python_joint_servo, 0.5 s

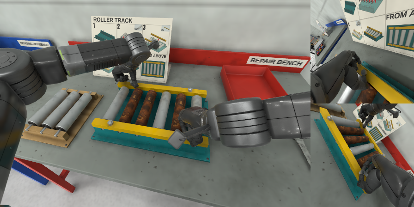R joints 127 29 -113 130 -117 57 -97, 415 -16 72, 1 0 -100, 87 49 1, 5, tips 17 33 106, 18 60 109, 7 45 62, -10 43 56, -22 41 51. L joints 109 30 -102 77 65 -94 105, 641 246 66, 0 -2 -100, -52 -85 1, 24, tips 14 -20 107, 18 -73 107, 6 -44 72, -10 -41 64, -21 -39 58. Torso joints 181. Base. Camera 163 19 457, 69 16 -71, 20 -98 -3
right.servo_j([2.223, 0.501, -1.980, 2.262, -2.041, 0.996, -1.693])
right.gripper.move(0.005)
right.move_thumb(0.017, 0.033, 0.106)
right.move_index(0.018, 0.060, 0.109)
right.move_middle(0.007, 0.045, 0.062)
right.move_ring(-0.010, 0.043, 0.056)
right.move_little(-0.022, 0.041, 0.051)
left.servo_j([1.904, 0.522, -1.786, 1.349, 1.127, -1.635, 1.835])
left.gripper.move(0.024)
left.move_thumb(0.014, -0.020, 0.107)
left.move_index(0.018, -0.073, 0.107)
left.move_middle(0.006, -0.044, 0.072)
left.move_ring(-0.010, -0.041, 0.064)
left.move_little(-0.021, -0.039, 0.058)
torso.move(0.181)
base.move(0.000, 0.000, 0.000)

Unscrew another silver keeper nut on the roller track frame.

right.servo_j([2.222, 0.504, -1.980, 2.267, -2.039, 1.000, -1.684])
right.gripper.move(0.000)
right.move_thumb(0.018, 0.036, 0.104)
right.move_index(0.019, 0.051, 0.105)
right.move_middle(0.007, 0.044, 0.063)
right.move_ring(-0.010, 0.044, 0.055)
right.move_little(-0.021, 0.041, 0.051)
left.servo_j([1.906, 0.471, -1.778, 1.299, 1.134, -1.658, 1.834])
left.gripper.move(0.029)
left.move_thumb(0.019, -0.014, 0.106)
left.move_index(0.017, -0.075, 0.108)
left.move_middle(0.007, -0.043, 0.075)
left.move_ring(-0.010, -0.041, 0.066)
left.move_little(-0.021, -0.039, 0.060)
base.move(0.000, 0.000, 0.001)
